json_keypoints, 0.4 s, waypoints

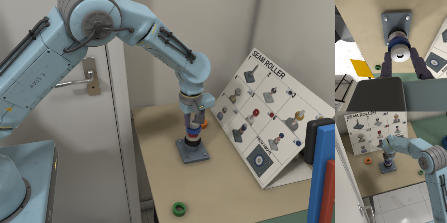R 611 120 133, 0 0 -100, 98 18 0, 37. Base. Camera 384 -504 668, 20 78 -60, 97 -24 0
{"arm": {"points": [611.1, 120.1, 252.9, 583.2, 115.0, 132.9, 639.0, 125.2, 132.9]}, "base": [0.0, 0.0, 0.000]}

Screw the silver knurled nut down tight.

{"arm": {"points": [612.0, 127.7, 253.9, 602.1, 129.0, 133.9, 621.9, 126.3, 133.9]}}
